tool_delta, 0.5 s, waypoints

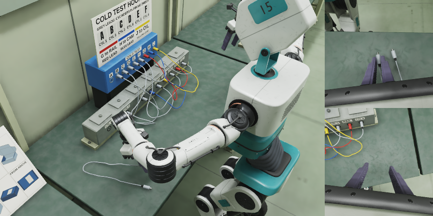R 369 842 1411, -15 97 20, 81 0 59, 64. L -44 1043 756, 38 91 -17, -40 0 -92, 13. Base. Camera 1103, 1 68 73, 100 -1 0

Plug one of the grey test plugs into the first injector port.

R500500500500500500501 L500487471483501538487 B500500500
